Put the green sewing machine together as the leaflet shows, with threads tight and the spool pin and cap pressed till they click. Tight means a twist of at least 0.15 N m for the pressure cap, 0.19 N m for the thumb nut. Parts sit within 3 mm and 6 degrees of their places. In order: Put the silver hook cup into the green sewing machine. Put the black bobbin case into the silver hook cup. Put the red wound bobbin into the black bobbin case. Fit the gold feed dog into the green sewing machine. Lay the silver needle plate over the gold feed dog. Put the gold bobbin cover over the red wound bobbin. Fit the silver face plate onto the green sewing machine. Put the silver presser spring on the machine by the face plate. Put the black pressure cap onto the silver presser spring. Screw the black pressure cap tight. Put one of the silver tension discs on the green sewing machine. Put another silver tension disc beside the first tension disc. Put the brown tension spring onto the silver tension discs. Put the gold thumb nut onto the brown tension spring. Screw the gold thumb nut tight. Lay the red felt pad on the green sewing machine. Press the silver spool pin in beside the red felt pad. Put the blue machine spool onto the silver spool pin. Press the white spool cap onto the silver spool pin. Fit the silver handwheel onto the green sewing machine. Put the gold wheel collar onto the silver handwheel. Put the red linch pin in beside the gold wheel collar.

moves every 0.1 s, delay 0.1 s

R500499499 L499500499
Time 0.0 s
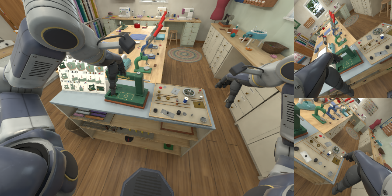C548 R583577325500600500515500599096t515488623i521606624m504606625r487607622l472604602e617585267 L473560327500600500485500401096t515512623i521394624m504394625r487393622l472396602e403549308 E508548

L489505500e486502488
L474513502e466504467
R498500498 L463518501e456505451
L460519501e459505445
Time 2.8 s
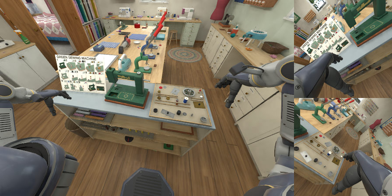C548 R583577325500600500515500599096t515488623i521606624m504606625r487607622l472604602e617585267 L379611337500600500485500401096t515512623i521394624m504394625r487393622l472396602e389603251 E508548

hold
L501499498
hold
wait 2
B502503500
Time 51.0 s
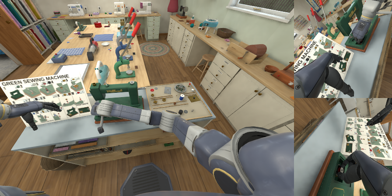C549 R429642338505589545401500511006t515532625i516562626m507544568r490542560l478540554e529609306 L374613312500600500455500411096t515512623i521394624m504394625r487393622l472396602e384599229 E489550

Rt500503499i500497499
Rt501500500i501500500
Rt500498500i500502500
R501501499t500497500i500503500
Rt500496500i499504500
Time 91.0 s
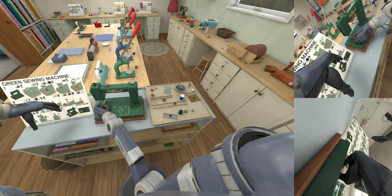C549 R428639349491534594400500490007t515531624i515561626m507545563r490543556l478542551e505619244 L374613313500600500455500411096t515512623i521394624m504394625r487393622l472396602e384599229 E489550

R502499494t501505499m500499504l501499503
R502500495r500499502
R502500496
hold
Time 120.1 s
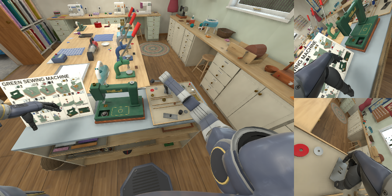C549 R546650403526596495520500598045t514504625i515585625m507544571r490540563l479539557e569604312 L374613312500600500455500411096t515512623i521394624m504394625r487393622l472396602e383599229 E489550

R501500498500496500500i500495498m500500497r500500497l500500498
R501500497500494500500m500500497l500500498
R501501497500491500500m500500497r499501498l500501498
R501501498500490500500i500497499m500500497
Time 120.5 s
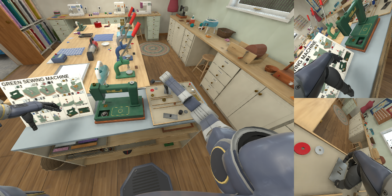C549 R546650402526596496513500599040t515508624i515581621m507544567r491540559l479539554e571605310 L374613312500600500455500411096t515512623i521394624m504394625r487393622l472396602e383599228 E489550

R502501499500488501500t500503500i500499499l500501499e511501495
R503501498501487500500r500501499l500501499
R503501498501487500500i500500499
R502501498500487500500r500501499
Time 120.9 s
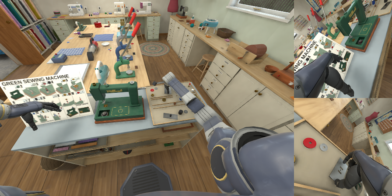C549 R546650402526596500498500600037t516510624i515580620m507544564r490541558l479541552e574605308 L374613312500600500455500411096t515512623i521394624m504394625r487393622l472396602e383599228 E489550

R502501498500487500500r500501499
R502501498501487500500
R502501498501487501500
R502501498500487501500
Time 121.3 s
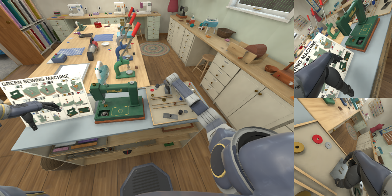C549 R546650402526596505478500598036t516510624i515580620m507544564r490542557l479541552e578606306 L374613312500600500455500411096t515512623i521394624m504394625r487393622l472396602e383599228 E489550

R503501498500487500500
R503501498501487500500
R502501498501487500500
R502501498500487500500
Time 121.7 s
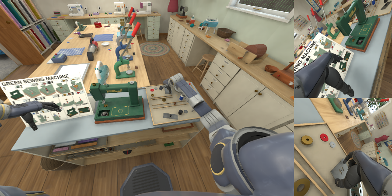C549 R546650401524597510460500592036t516511624i515580620m507544564r490542557l479541552e581607304 L374613312500600500455500411096t515512623i521394624m504394625r487393622l472396602e383599228 E489550

R502501498500487500500e508496499
R502501498501487501500
R503501498500487501500
R503501498500487500500
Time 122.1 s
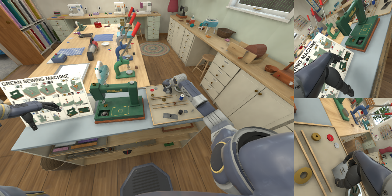C549 R546650400521597515441500581036t516510624i515580620m507544564r490542557l479541552e584605303 L374612312500600500455500411096t515512623i521394624m504394625r487393622l472396602e383599229 E489550

R503501499501487500500
R502501499501487501500
R502501499500487501500
R502501499500487500500
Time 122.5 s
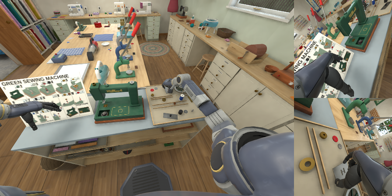C549 R546650400518597519428500570037t516510624i515580620m507544564r490542557l479541552e585605303 L374612312500600500455500411096t515512623i521394624m504394625r487393622l472396602e383599229 E489550

R502501499500487500500
R502501499500489501500
R502501499500491501500
R502501499500493500500
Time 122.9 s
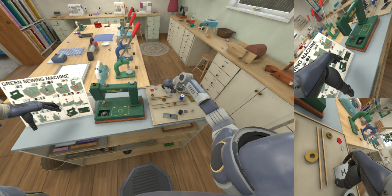C549 R546650400514597522416500554036t516510624i515580620m507544564r490542557l479541552e585603304 L374612312500600500455500411096t515512623i521394624m504394625r487393622l472396602e383599229 E489550

R502501499500495500500
R501501499501496500500
hold
R502501499500500501500
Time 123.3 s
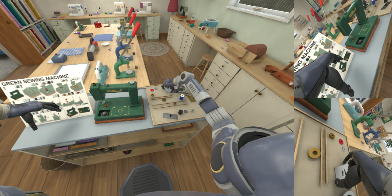C549 R546650400513596523412501548036t516510624i515580620m507544564r490542557l479541552e585603305 L374612312500600500455500411096t515512623i521394624m504394625r487393622l472396602e383599229 E489550

hold
Rt500501500
R501501500
hold
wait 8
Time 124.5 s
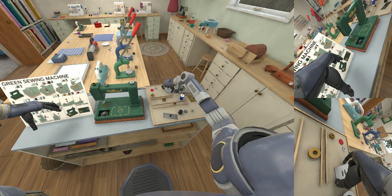C549 R546650400513597523413500548036t516510624i515580620m507544564r490542557l479541552e585603305 L374612312500600500455500411096t515512623i521394624m504394625r487393622l472396602e383599229 E489550

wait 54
R502498500
R502495500t500498501i500503502m500500502r500500501l500500501
R502491501500502501500t499491501i499511506m500500506r500499504
R501490501499504501500t499485500i499517505r500498508l500499504
R501493502498508502500t500486499i500512503m500500506
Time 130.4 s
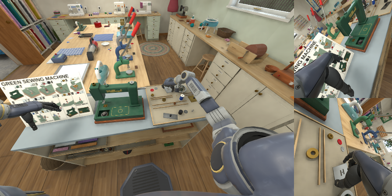C549 R546648400512597522414500550045t515505625i515588624m507544568r490541559l478541553e585602304 L374612312500600500455500411096t515512623i521394624m504394625r487393622l472396602e383599228 E489550

R501496503498511503500i500508500m500500505l500499503e500496502
R501498503498513504500r500500502e501497502
R502499503497514504500t500499500i500502500l500500502
R503500503497515504500
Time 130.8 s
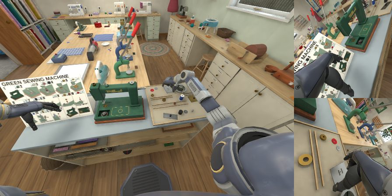C549 R546647402511598516423498564062t515494624i515599625m507544574r490540565l478540556e585601305 L374613312500600500455500411096t515512623i521394624m504394625r487393622l472396602e383599228 E489550

R503499503497515504500l500500502
R502499502497515504500
R501499502497514504500l501499502
R501499502497514504500
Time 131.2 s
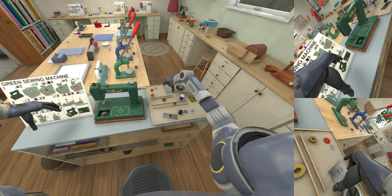C549 R547646403508599509440497580062t515494624i515599625m507544574r490540566l478540559e585601305 L374612312500600500455500411096t515512623i521394624m504394625r487393622l472396602e383599228 E489550

R502499503497515503500
R503499503497515503500
R503498502497514504500
R502498501498511503500
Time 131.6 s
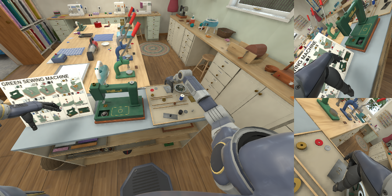C549 R548646404504600503460499591062t515494624i515599625m507544574r490540566l479539560e583601306 L374612312500600500455500411096t515512623i521394624m504394625r487393622l472396602e383599228 E489550

R502499501498509502500
R502500501499507502500
R502499501500504501500
R501499500500502500500
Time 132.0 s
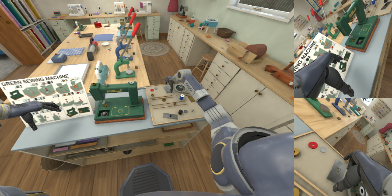C549 R548646405500600500472500596062t515494624i515599625m507544574r490540566l479539560e582601307 L374612312500600500455500411096t515512623i521394624m504394625r487393622l472396602e383599228 E489550

hold
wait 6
R500500499i501500500m500500501
Rt500499500i503502500m499501512
Rt500496500i506505500m498509532
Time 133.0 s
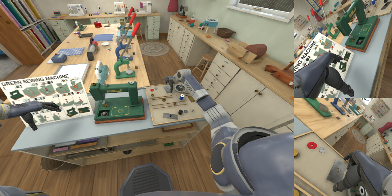C549 R548646405500600500473500596062t515494624i515599625m507544574r490540566l479539560e582601307 L374612312500600500455500411096t515512623i521394624m504394625r487393622l472396602e383599228 E489550

Rt500495499i507506499m499537547
Rt500495499i506504499m500559537
Rm502546518
Rm502528502
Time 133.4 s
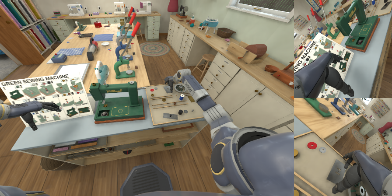C549 R548646405500600500473500596086t515489623i522605625m505576623r490540566l479539560e582601307 L374612312500600500455500411096t515512623i521394624m504394625r487393622l472396602e383599228 E489550

Rm501512500
Rm500507500
R501501498t500504501i500495501m500495500
R501503498i500495501m500496500
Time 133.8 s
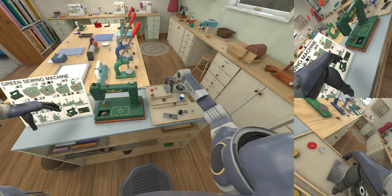C549 R548646405500600500473500596096t515488623i524604625m507606626r490540566l479539560e582601307 L374612312500600500455500411096t515512623i521394624m504394625r487393622l472396602e383599228 E489550

R501506499t500507501i500497500m500495500
R501507499t500506501m500496500
R500506499t500504500i501504498
R500504499t500501500i501506498m500501500
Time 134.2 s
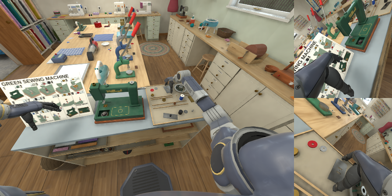C549 R548649405500600500473500596086t515496625i523595627m506598625r490540566l479539560e582602307 L374612312500600500455500411096t515512623i521394624m504394625r487393622l472396602e383599228 E489550

Rt500504501i500505499m500499500r500500499l500500499
R501500499t499500500i500505498r499500500l500499500
Rt500500499i500502499r500500501l500499500
Rt500498499r500500501l500500501
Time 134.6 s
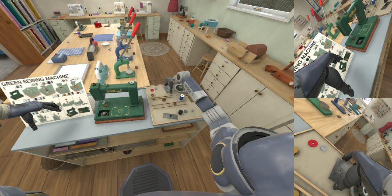C549 R548650405500600500473500596085t515498625i523599626m506597625r490540566l479539559e581602307 L374612312500600500455500411096t515512623i521394624m504394625r487393622l472396602e383599228 E489550

Rt500501500i500501500m500499500
Rt500499500i500498499m500499500
Rm500500499
Rt500499500m500501500
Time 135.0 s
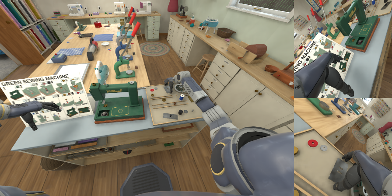C549 R548650405500600500473500596085t515497624i523597625m506596625r490540567l479539560e581602306 L374612312500600500455500411096t515512623i521394624m504394625r487393622l472396602e383599228 E489550

Rm500501500l500500499
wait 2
Rt500503500i500497500m500498500r500500499
R501499498501500501500t500508501i500495501m500496500r500500497l501500498
R501500498t500502500i500497500m500499500r500500499l501500500
R501502498m500499500r500500501l500500501
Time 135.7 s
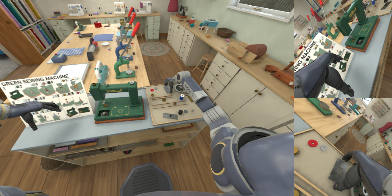C549 R548650405500600501473499596078t515501625i523594625m506595625r490540565l479539558e582603306 L374613312500600500455500411096t515512623i521394624m504394625r487393622l472396602e383599228 E489550

R500503499i500501500
R500503499e501497501
hold
hold
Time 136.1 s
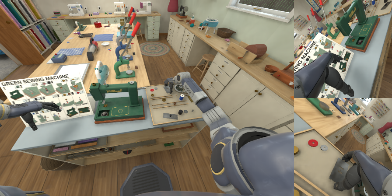C549 R548651405500600501473499596080t514499624i523594625m506595625r490540566l478539560e582603306 L374613312500600500455500411096t515512623i521394624m504394625r487393622l472396602e383599228 E489550

Rt501500500
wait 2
Rt501502500i500499500m500499500
Rt501507500i500497500m500496500r500500498l501500499
Rt501512501i500495501m500494500r500500497l501500497
Rt501509501m500495500
R501502499t500508501i500495500m500495500r500500497l501500497
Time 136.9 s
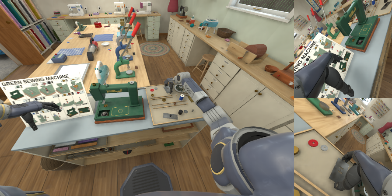C549 R548651405500600501473499596075t515502624i523593626m506592625r490540564l479539557e582602306 L374613312500600500455500411096t515512623i521394624m504394625r487393622l472396602e383599228 E489550

Rr500500497l500500497
Rr500500497
Rm500497500r500501498l500501498
hold
hold
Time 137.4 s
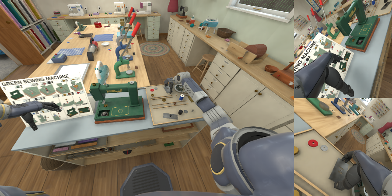C549 R548651405500600501473499596074t515502625i524591625m506591625r490540560l479540554e582602306 L374613312500600500455500411096t515512623i521394624m504394625r487393622l472396602e383599229 E489550

R502501498t501508500r499501499
R502499498
R501496499
R501493499t500507500i500496500m500496500r500501499
Rt500503500i500498500m500497500l500501499
